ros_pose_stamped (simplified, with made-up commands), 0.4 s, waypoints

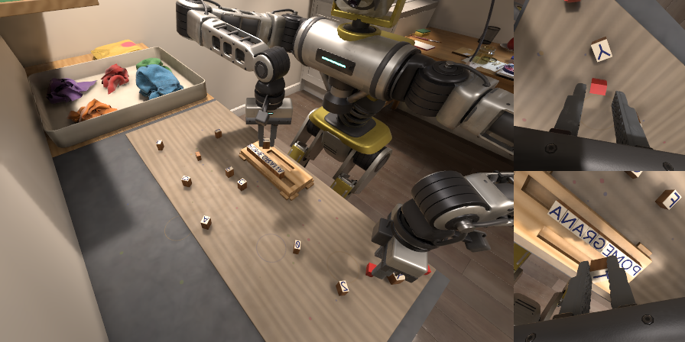R 305 -20 101, 0 -1 -100, 80 -61 0, 19. L 334 363 64, 0 0 -100, 91 42 0, 31. Base. Camera 640 348 513, -43 -53 -73, -78 62 2
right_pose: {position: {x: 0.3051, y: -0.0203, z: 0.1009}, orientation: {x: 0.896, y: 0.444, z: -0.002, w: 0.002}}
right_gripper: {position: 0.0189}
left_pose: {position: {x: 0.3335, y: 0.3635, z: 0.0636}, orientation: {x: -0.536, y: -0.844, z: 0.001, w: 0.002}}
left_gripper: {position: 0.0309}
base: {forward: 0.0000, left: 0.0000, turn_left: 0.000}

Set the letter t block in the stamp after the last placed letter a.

right_pose: {position: {x: 0.3122, y: 0.0532, z: 0.0978}, orientation: {x: 0.759, y: 0.651, z: -0.002, w: 0.001}}
right_gripper: {position: 0.0000}
left_pose: {position: {x: 0.3334, y: 0.3635, z: 0.0636}, orientation: {x: -0.536, y: -0.844, z: 0.002, w: 0.002}}
base: {forward: -0.0001, left: -0.0001, turn_left: 0.000}
